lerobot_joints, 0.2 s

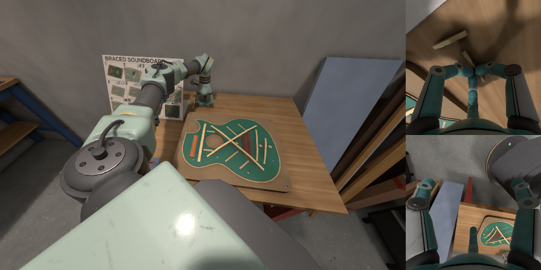R joints 123 66 -99 131 -107 120 95, 332 -299 220, 0 0 -100, -35 94 0, 142, tips 0 -82 147, 71 41 147, -71 41 147. L joints 83 51 -92 47 -118 98 6, 569 530 9, 0 0 -100, 77 63 0, 5, tips 0 13 133, 7 -5 133, -8 -6 133. Torso joints 356. Base. Head 45 50. Camera 80 55 526, 45 46 -77, 71 -71 0
{"right_j1.pos": 123.0, "right_j2.pos": 66.3, "right_j3.pos": -99.1, "right_j4.pos": 131.5, "right_j5.pos": -106.8, "right_j6.pos": 119.5, "right_j7.pos": 94.6, "right_grip.pos": 100, "right_thumb_x.pos": 0.0, "right_thumb_y.pos": -81.8, "right_thumb_z.pos": 146.7, "right_index_x.pos": 70.7, "right_index_y.pos": 40.8, "right_index_z.pos": 146.7, "right_middle_x.pos": -70.8, "right_middle_y.pos": 40.8, "right_middle_z.pos": 146.7, "left_j1.pos": 82.9, "left_j2.pos": 50.8, "left_j3.pos": -91.7, "left_j4.pos": 46.9, "left_j5.pos": -118.1, "left_j6.pos": 97.7, "left_j7.pos": 5.6, "left_grip.pos": 3, "left_thumb_x.pos": 0.0, "left_thumb_y.pos": 13.0, "left_thumb_z.pos": 133.2, "left_index_x.pos": 6.6, "left_index_y.pos": -5.5, "left_index_z.pos": 133.0, "left_middle_x.pos": -7.6, "left_middle_y.pos": -5.6, "left_middle_z.pos": 132.5, "t1.pos": 355.8, "forward.pos": 0.0, "left.pos": 0.0, "turn_left.pos": 0.0, "pan.pos": 45.0, "tilt.pos": 49.9}

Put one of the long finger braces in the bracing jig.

{"right_j1.pos": 123.0, "right_j2.pos": 66.3, "right_j3.pos": -99.1, "right_j4.pos": 131.5, "right_j5.pos": -106.8, "right_j6.pos": 119.5, "right_j7.pos": 94.7, "right_grip.pos": 100, "right_thumb_x.pos": 0.0, "right_thumb_y.pos": -81.8, "right_thumb_z.pos": 146.7, "right_index_x.pos": 70.7, "right_index_y.pos": 40.7, "right_index_z.pos": 146.8, "right_middle_x.pos": -70.7, "right_middle_y.pos": 40.7, "right_middle_z.pos": 146.8, "left_j1.pos": 84.5, "left_j2.pos": 51.1, "left_j3.pos": -92.3, "left_j4.pos": 47.4, "left_j5.pos": -118.6, "left_j6.pos": 99.3, "left_j7.pos": 5.1, "left_grip.pos": 0, "left_thumb_x.pos": 0.0, "left_thumb_y.pos": 8.8, "left_thumb_z.pos": 131.2, "left_index_x.pos": 4.4, "left_index_y.pos": -2.3, "left_index_z.pos": 130.8, "left_middle_x.pos": -4.5, "left_middle_y.pos": -2.7, "left_middle_z.pos": 130.4, "t1.pos": 355.8, "forward.pos": 0.0, "left.pos": 0.1, "turn_left.pos": 0.0, "pan.pos": 45.0, "tilt.pos": 49.9}
